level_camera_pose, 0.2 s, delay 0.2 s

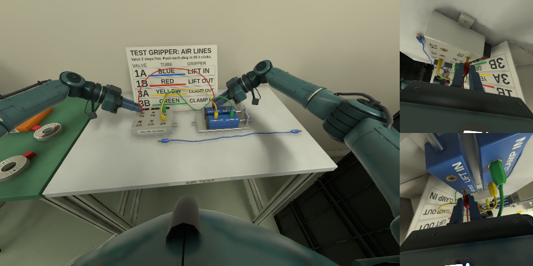R 69 353 531, -77 64 3, -3 0 -100, 13. L -252 354 497, 72 63 29, -37 0 93, 13. Base. Head -4 45. Camera 435, 0 71 70, 100 0 0
R517588383423564503497500400013 L437588374572563529463500593013 B500500500 E500500

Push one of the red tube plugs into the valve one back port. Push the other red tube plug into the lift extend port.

R517589383423564503497500400000 L437589374572563529463500593000
